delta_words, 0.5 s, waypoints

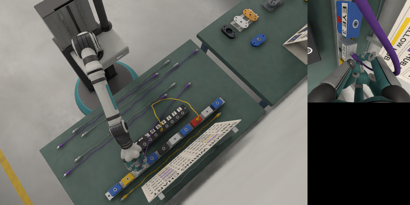R -84 1211 95, 34 70 -63, -24 -58 -78, 21, tips 0 23 110, 10 -2 144, -16 -18 82, -4 8 143, -23 -8 146. Base. Camera 1311, -1 94 34, 100 1 0

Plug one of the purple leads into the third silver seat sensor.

R left 1 down 3 away 1 tipaway 0 open 7t500506490i508497500m503501511r495508500l500500500 B500500500
